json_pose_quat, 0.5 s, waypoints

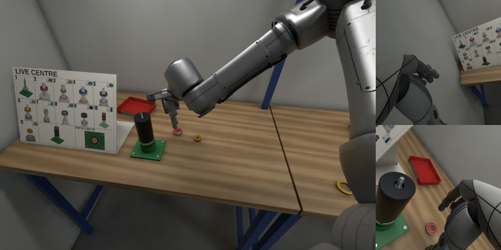R 629 -141 145, 0 0 -100, 100 0 0, 48, tips 11 7 134, 16 95 135, 7 47 80, -11 43 71. L 460 524 500, 0 0 -100, -100 0 0, 104, tips 9 10 133, 25 -112 135, 7 -113 135, -11 -113 131. Base. Head -20 41. Camera 133 -27 558, 70 -26 -66, -34 -94 0
{"right": {"position": [0.629, -0.141, 0.145], "rotation": [0.001, -0.706, -0.708, 0.000], "gripper": 0.048, "thumb": [0.011, 0.007, 0.134], "index": [0.016, 0.095, 0.135], "middle": [0.007, 0.047, 0.080], "ring": [-0.011, 0.043, 0.071]}, "left": {"position": [0.460, 0.524, 0.500], "rotation": [0.001, 0.707, -0.707, -0.001], "gripper": 0.104, "thumb": [0.009, 0.010, 0.133], "index": [0.025, -0.112, 0.135], "middle": [0.007, -0.113, 0.135], "ring": [-0.011, -0.113, 0.131]}, "base": [0.000, 0.000, 0.000], "head": [-0.351, 0.724]}

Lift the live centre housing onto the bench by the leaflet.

{"right": {"position": [0.634, -0.057, 0.204], "thumb": [0.012, 0.007, 0.134]}, "left": {"rotation": [0.000, 0.707, -0.707, 0.000]}}
